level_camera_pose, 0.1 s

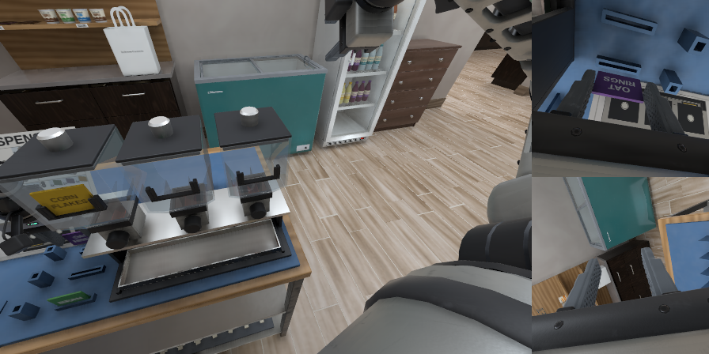R 116 57 420, -9 53 84, 7 85 -53, 50. L -445 423 254, -3 99 11, -97 0 -26, 59. Base. Head -31 43. Camera 517, 0 68 74, 100 0 0
R529514355491553584507585447050 L389606314497599511403500474059 B500500500 E500500

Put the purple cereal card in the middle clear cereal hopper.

L388596311495599514403499474049
